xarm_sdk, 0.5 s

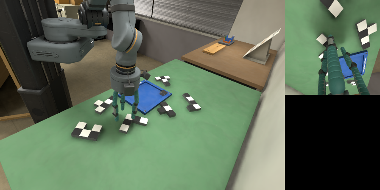R 390 -263 52, 0 0 -100, -98 20 0, 61. Base. Camera 441 -696 478, 3 80 -60, 99 4 9
arm.set_servo_cartesian([390.0, -262.7, 51.7, 179.8, 0.2, -101.7])
arm.set_gripper_position(404)
base.move(0.0, 0.0, 0.0)

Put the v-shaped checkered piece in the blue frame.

arm.set_servo_cartesian([398.6, -269.7, 52.0, 179.9, 0.1, -103.1])
base.move(-0.1, -0.1, 0.0)
